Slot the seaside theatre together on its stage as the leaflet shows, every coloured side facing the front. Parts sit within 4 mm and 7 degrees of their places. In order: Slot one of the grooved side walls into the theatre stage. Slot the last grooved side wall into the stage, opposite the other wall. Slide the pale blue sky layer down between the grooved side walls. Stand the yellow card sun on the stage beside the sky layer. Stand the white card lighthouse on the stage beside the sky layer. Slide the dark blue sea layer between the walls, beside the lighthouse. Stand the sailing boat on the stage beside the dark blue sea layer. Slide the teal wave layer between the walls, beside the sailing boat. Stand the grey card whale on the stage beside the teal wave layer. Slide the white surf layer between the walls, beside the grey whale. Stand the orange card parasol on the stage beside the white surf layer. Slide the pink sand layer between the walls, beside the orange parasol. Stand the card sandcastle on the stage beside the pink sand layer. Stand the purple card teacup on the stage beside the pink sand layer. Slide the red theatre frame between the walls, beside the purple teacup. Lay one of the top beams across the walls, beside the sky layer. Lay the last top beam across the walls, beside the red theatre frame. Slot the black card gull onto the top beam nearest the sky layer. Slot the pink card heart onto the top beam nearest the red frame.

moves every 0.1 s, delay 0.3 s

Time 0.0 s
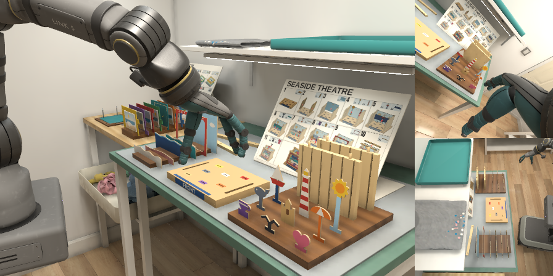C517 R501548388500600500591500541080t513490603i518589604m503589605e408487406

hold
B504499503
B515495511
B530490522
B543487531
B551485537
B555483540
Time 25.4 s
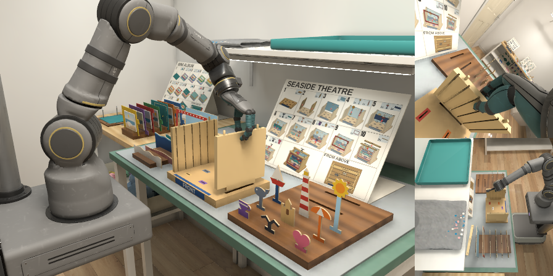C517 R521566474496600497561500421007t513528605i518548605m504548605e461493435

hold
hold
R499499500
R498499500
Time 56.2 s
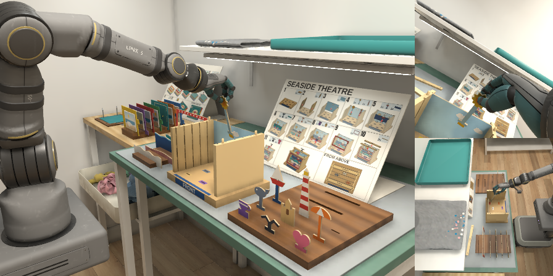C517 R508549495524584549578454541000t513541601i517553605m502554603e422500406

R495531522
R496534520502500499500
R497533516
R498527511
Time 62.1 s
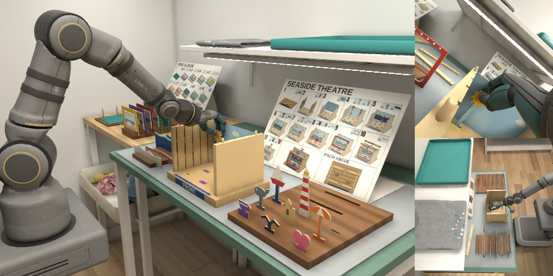C517 R503577512526590535578459547000t515546599i518556606m504556606e430501433

Rt499491500i499500500m500503499
Rt500502499i500499500m501505501
Rt501506499m501506502
Ri500499500m502506504
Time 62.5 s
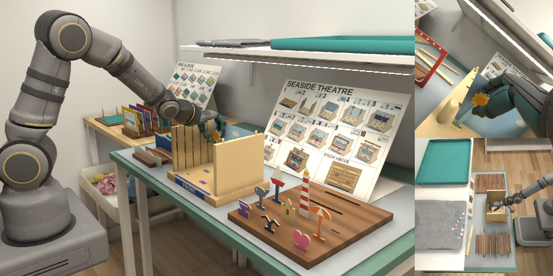C517 R503577512526590535578459547025t511519606i518559605m503555604e430501434

Rt500503500m501504503
Rt500502500m500503503
Rm499500501
Rm498498499
Rm498497497
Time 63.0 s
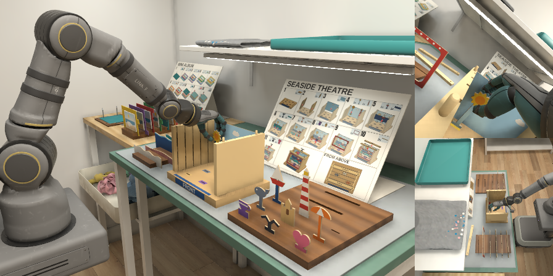C517 R503577512526590535578459547022t511524605i518558605m504559607e430501433

Rm498498497
R501499500m499500497
R501495500m501502498
R501491500m502505500
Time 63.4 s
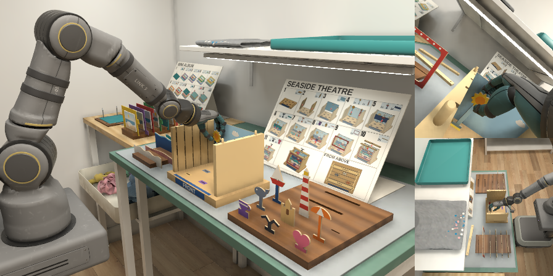C517 R503577512526590535578459547019t511525605i518558605m503555605e430501433

R501488499500500499500m504507502
R501488497501500499500m504507504
R499488495502500498500m503504504
R497489493504500497500m500502503
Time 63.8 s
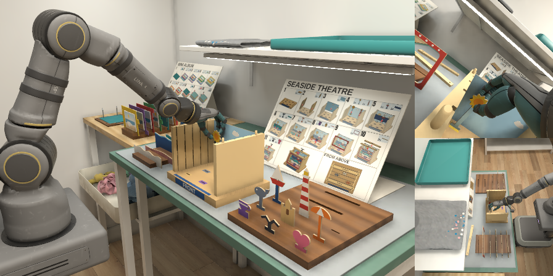C517 R503575512526590535578459547019t511525605i518558605m503556603e429500433

R494494491504500497500m497500502
R492500490504499497500m496497500
R491507490m498497498
R492511493
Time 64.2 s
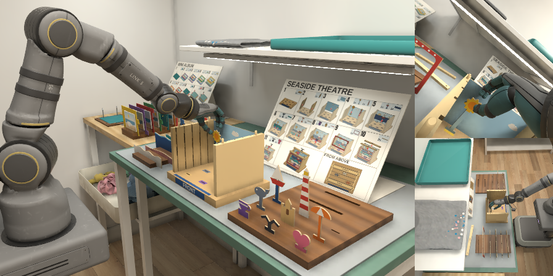C517 R503571511529588538577455545021t511525605i518558605m506560607e426499432

R496515496
R500515500
R503510501
R503504502
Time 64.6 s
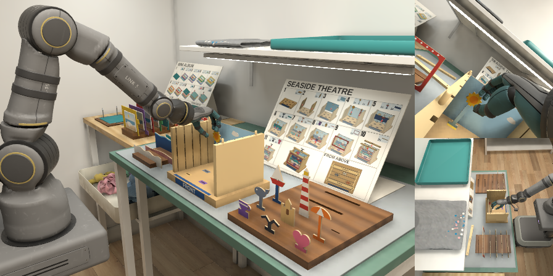C517 R500573508530586541576452544020t511525605i518558605m503557606e424498430

R503501502
R503500502
hold
R503500501
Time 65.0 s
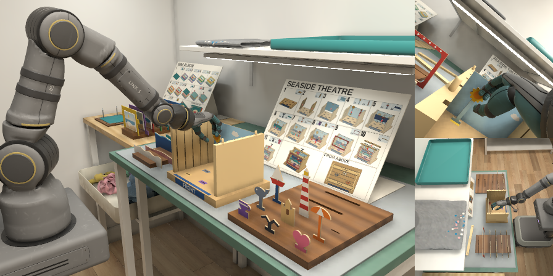C517 R500576508530586541576452545020t511525605i518558605m503557605e427499430

R503500501
hold
hold
hold
